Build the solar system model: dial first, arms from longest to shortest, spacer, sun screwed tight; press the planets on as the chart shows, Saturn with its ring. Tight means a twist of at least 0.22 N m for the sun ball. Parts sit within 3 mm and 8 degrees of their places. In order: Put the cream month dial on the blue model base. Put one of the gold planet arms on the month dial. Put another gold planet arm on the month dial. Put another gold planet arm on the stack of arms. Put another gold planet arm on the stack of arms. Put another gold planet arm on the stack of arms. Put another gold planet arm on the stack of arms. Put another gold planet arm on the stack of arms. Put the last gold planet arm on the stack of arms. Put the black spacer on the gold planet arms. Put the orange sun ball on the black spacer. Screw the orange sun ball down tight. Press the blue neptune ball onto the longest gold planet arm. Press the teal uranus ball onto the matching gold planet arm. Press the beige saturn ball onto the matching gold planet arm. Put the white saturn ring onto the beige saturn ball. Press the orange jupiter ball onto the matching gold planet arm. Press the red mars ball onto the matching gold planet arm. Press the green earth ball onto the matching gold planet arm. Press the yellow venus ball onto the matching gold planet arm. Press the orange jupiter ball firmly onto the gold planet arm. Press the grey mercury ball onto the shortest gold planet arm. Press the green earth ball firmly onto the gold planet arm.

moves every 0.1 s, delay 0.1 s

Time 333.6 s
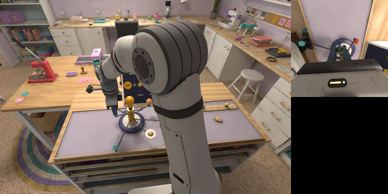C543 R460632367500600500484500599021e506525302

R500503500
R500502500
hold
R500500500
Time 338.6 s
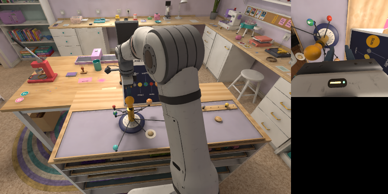C543 R478624393500600500480500598035e510529314

R553501505500498500500
R554499502500497499500
R552500502500497499500
R549502503500498499500
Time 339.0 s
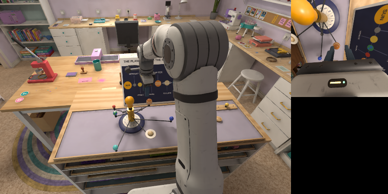C543 R501624395500600500476500597035e519527313

R548502504500497500500
R549502504500496500500
R550503505500496499500
R549505505500495499500
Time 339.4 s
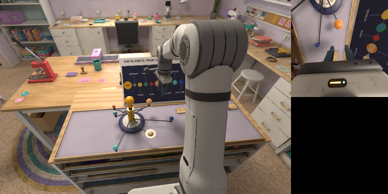C543 R523625397500600500471500596035e527526313

R549506505500494500500
R550507504500493500500
R550507502501492499500
R548506501501492499500
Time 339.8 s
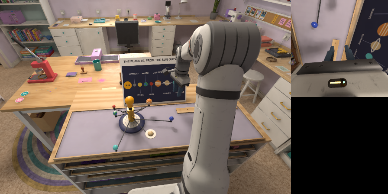C543 R544628399499600500462500593035e535528315

R547506501500492499500
R549508503500492499500
R549508503500492500500
R548506501500492500500
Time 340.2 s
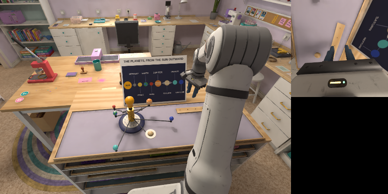C543 R566631399500600500451500587035e543530318

R549506500500492499500
R551508501500492499500
R551508502500492500500
R550509503500492500500
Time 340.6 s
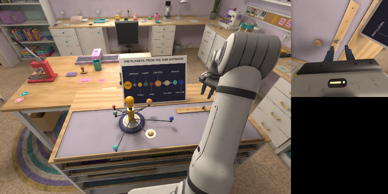C543 R588635400500600500440500580035e553535322

R549509503500492499500
R550509503500492499500
R549508503500492499500
R546508504500492500500
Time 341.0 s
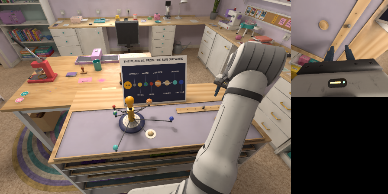C543 R610638401500600500431500572035e565542327

R539511504500493500500
R530515502500495499500
R517516501501497499500
R506515500
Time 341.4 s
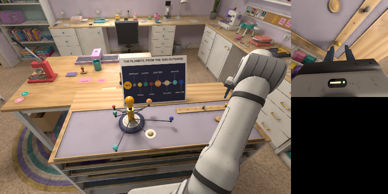C543 R625644402500600500424500565035e574552331

R501512499
R500509499
R500505499
hold
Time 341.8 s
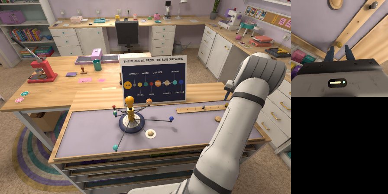C543 R626649402500600501424500565035e576554332

hold
hold
R500502500500500500497
R500506501
R501509501
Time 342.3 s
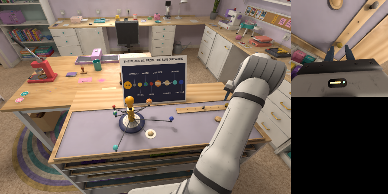C543 R626649402500600501424500565034e576554332

R501510501
R501510500
R500510500
R501509500
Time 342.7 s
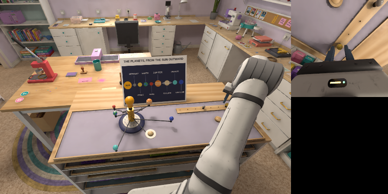C543 R626654402500600501424500565032e577556333

R501507500
R501505500
R500503500
hold
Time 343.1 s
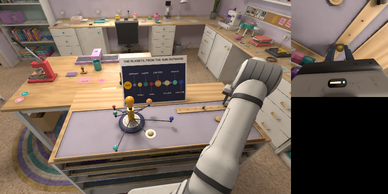C543 R626657402500600500424500565032e578557334

hold
R500500499
hold
R500500500500500500494
hold
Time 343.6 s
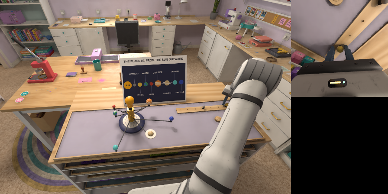C543 R626657402500600501424500565032e578557334

R499500501500500500494
R499499501500500500494
R500499500
R500500500500500500494
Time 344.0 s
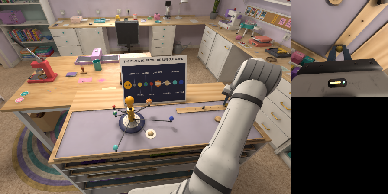C543 R626657403500600500424500565021e578558334

hold
R500500500500500500494
hold
hold
R500498500
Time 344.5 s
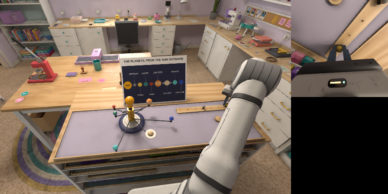C543 R626657403500600500424500565021e578558334

R500496500
R500493499
R500489499
R499481499
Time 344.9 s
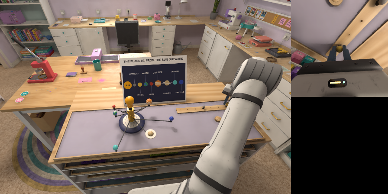C543 R626655402500600500424500565021e577557334

R498474499
R498472500
R498472501
R494472500
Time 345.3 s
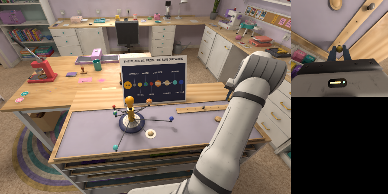C543 R626644402500600501424500565021e576553331

R488471498
R475479495
R463488493
R458493492
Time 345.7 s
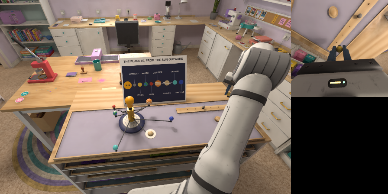C543 R618634401501600501424500565021e570546328

R458494491
R458496490
R458497490
R456497490
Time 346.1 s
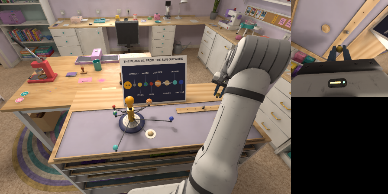C543 R599632397501600501424500565021e560537322

R455496491
R455495492
R456495493
R455496492
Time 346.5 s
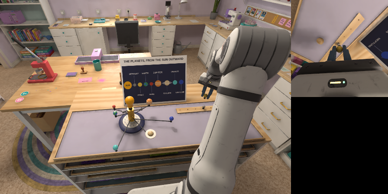C543 R579630394501600501424500565021e550530316

R454497491
R454496491
R455495491
R456495491
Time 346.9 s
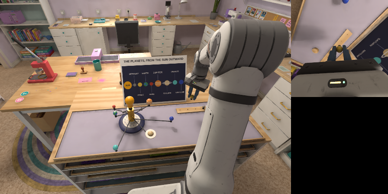C543 R559629390501600501424500565021e541526311

R456495490
R456494491
R456494492
R457494491
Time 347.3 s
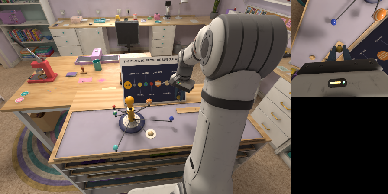C543 R540626386501600501424500565021e534523305

R457494491
R456494491
R455494491
R455494491
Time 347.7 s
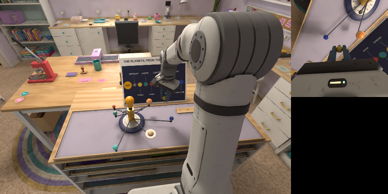C543 R520624382501600501424500565021e528521301

R456494490
R456495490
R457497491
R465503493
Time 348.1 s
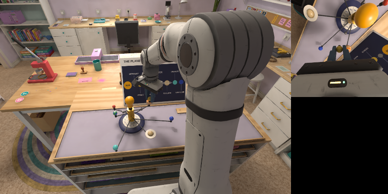C543 R501622378501600501424500565021e523521298

R476509496
R488512499
R497512500
R501509500
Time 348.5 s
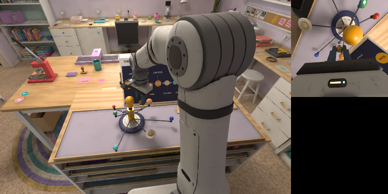C543 R492626377501600500424500565021e519521299

R502505499
R501502499
hold
hold
R500501501
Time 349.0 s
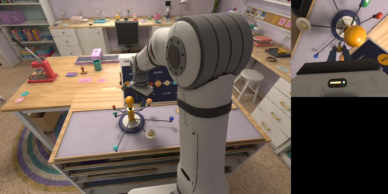C543 R492628376500600500424500565021e519522300

R500502501
R501503501
R501504500
R500504500
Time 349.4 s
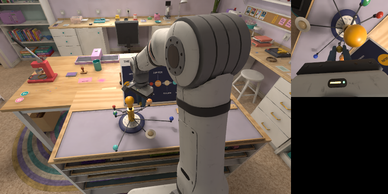C543 R493629377500600500424500565021e519522301

R500504500
R500503500
R500502500
R500502500
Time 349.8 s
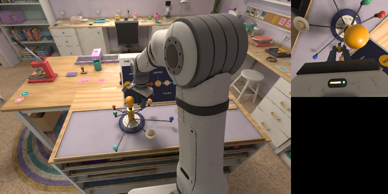C543 R493630377500600500424500565021e519522302

hold
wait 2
R500501501
R500502501
R500504501
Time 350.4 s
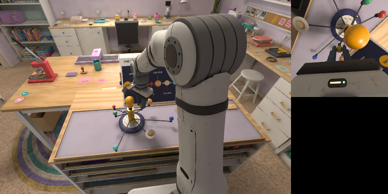C543 R492631377500600500424500565021e518523302

R500505500
R500505500
R500505500
hold
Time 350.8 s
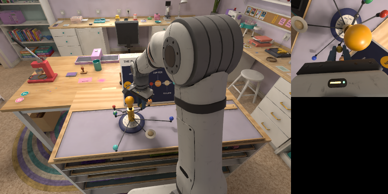C543 R492633377500600500424500565021e518523304

hold
hold
R500501500
R500502500
R500503500
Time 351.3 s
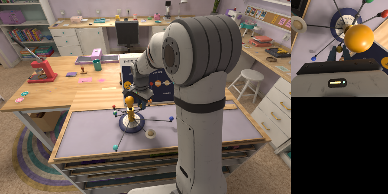C543 R493634377500600500424500565021e518523304

R500503500
hold
hold
R501502500
hold
R501501500
R501501499
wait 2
R501500499
hold
R501499499
hold
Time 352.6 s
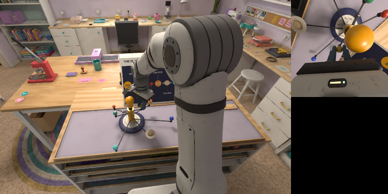C543 R493634377500600501424500565021e518523303

hold
R500500499
R500501499
hold
R500501499499500500514
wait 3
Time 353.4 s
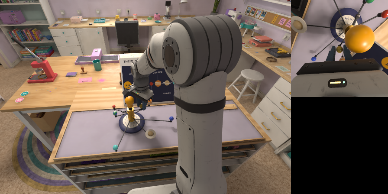C543 R493634377500600500424500565030e518523304

R500500500
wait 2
R500496500
R500491500
R499486500
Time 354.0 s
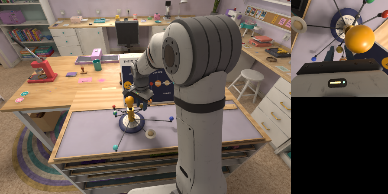C543 R493634377500600500424500565035e518523303

R500484501
R506486509
R513491518500500500512
R517498523
